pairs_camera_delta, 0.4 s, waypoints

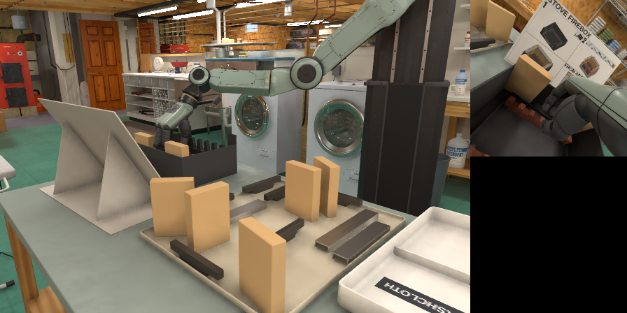R -195 -9 1107, -2 97 26, -73 16 -67, 20, tips 19 37 148, 30 76 150, 8 76 150, -14 49 73. Base. Camera 370, -2 -96 -28

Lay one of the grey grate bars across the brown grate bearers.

position x=+3 y=-59 z=-42 rotation rx=+0.2 ry=+15.3 rz=+4.2 grip=+1 thumb thumb_x=+0 thumb_y=+1 thumb_z=+0 index index_x=+0 index_y=+0 index_z=+0 middle middle_x=+0 middle_y=-1 middle_z=+0 ring ring_x=+0 ring_y=+0 ring_z=+6 | base forward=+1 left=+0 turn_left=+0.0
